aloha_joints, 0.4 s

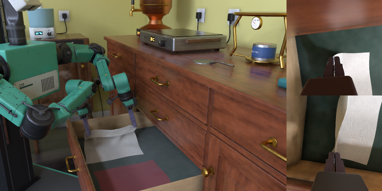R joints 54 -1 -85 99 -130 89 -132, 227 160 531, 6 20 -98, 74 -67 -10, 2. L joints 11 85 -41 134 49 -70 98, 385 320 531, 21 13 -97, 68 -73 5, 2. Torso joints 450. Camera 892 -752 1077, -37 87 -32, 92 39 0
[0.191, 1.492, -0.721, 2.335, 0.862, -1.227, 1.712, 0.03, 0.934, -0.011, -1.480, 1.735, -2.273, 1.545, -2.311, 0.03, 0.450]

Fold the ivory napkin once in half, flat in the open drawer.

[0.292, 1.201, -0.766, 2.217, 0.770, -1.433, 1.641, 0.06, 0.942, 0.081, -1.493, 1.762, -2.278, 1.518, -2.319, 0.04, 0.450]
